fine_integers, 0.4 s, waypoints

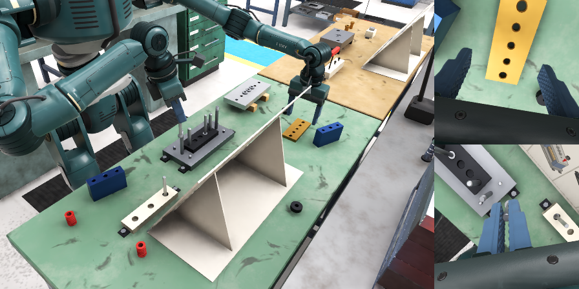R 397 -27 181, 16 24 -96, 85 -53 1, 7. L 569 360 57, 0 0 -100, -100 -3 0, 76. Base. Camera 858 -526 644, -44 64 -63, 80 60 5
39673,-2656,18083,-26076,-14516,-3893,670,56859,36010,5733,-22528,21836,18,7600,0,0,0

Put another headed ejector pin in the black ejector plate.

37426,6117,16205,-23567,-17766,-3557,0,56875,36005,5732,-22530,21838,10,7600,-1,-2,0
